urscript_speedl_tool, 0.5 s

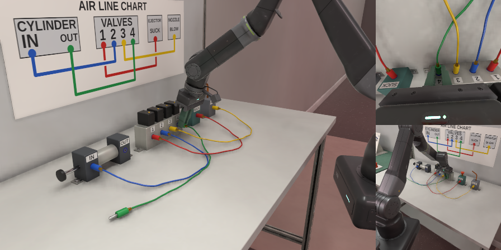R -16 372 1067, -28 94 18, -54 0 -84, 13. Camera 419, 0 33 94, 100 0 0

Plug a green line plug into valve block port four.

speedl(in_tool([-0.008, 0.000, 0.001, 0.00, 0.00, 0.00]), a=5)
rq_move(255)
